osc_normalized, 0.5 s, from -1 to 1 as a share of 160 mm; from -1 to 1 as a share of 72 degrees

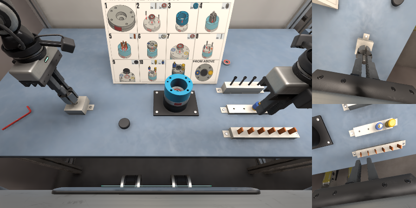R 286 -276 136, 0 -1 -100, 0 -100 1, 17. L 373 280 112, 0 0 -100, -100 0 0, 11. Base. Head 0 57. Camera 110 0 436, 54 0 -84, 0 -100 0

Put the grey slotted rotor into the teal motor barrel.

[0.000, 0.000, 0.000, 0.000, 0.000, 0.000, 0.70, 0.013, -0.111, 0.462, 0.000, 0.001, 0.007, 1.00, 0.000, 0.000, 0.000, 0.000, 0.000]
